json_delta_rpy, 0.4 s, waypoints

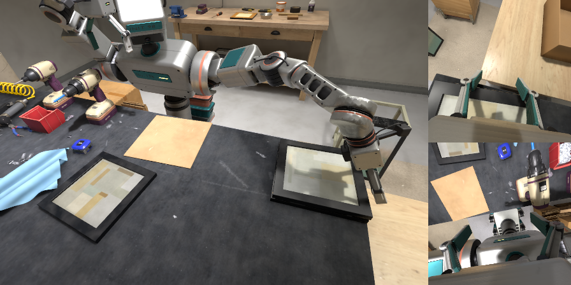R 419 25 304, 0 1 -100, 0 -100 -1, 144. L 522 956 39, -3 53 -85, 100 6 0, 90. Camera 1041 681 570, -68 -30 -67, -36 93 -5

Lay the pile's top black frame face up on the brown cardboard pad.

{"right": {"position": {"x": 7.4, "y": 16.5, "z": -4.3}, "rotation": {"roll": 2.6, "pitch": -0.9, "yaw": 1.4}, "grip": 0.84}, "left": {"position": {"x": -0.9, "y": -26.6, "z": -14.6}, "rotation": {"roll": -1.9, "pitch": -0.4, "yaw": 0.0}}}
